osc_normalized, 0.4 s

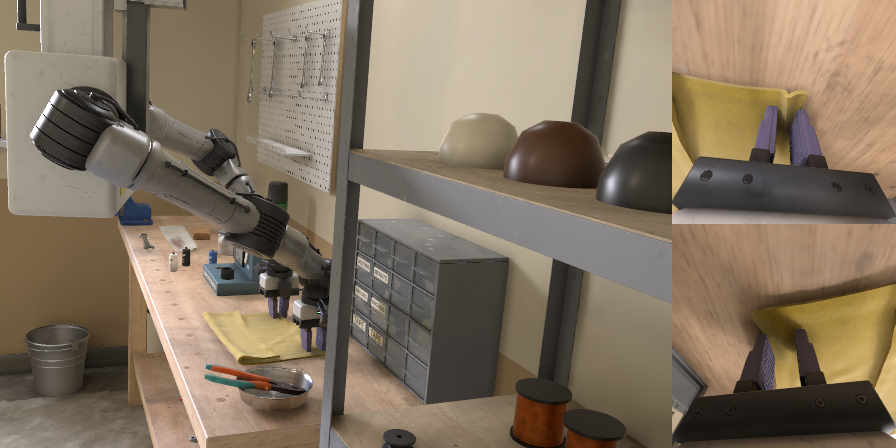R 493 160 16, 0 0 -100, -96 -28 0, 26. L 426 388 16, 0 0 -100, 96 29 0, 17. Base. Camera 268 -1371 608, 16 97 -19, 99 -15 7

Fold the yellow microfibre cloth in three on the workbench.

[-0.048, -0.013, -0.002, 0.000, 0.000, 0.000, 1.00, -0.044, -0.017, 0.000, 0.000, 0.000, 0.000, 1.00, 0.000, 0.000, 0.000]
